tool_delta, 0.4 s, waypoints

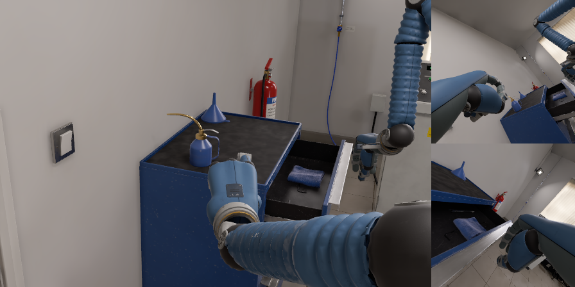R 570 731 1591, 1 96 27, -1 -27 96, 23, tips 26 59 198, 37 108 200, 7 107 200, -22 92 194. L 64 548 1012, -7 64 76, 6 77 -64, 0, tips 56 -124 151, 50 -175 193, 10 -64 104, -18 -60 95. Camera 840, 1 37 93, 100 -4 0

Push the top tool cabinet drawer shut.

R515500517502501500486t500503499i500491499m500492499r500503500 L501500499500500500500t500500500i500500501m500500500r500500500
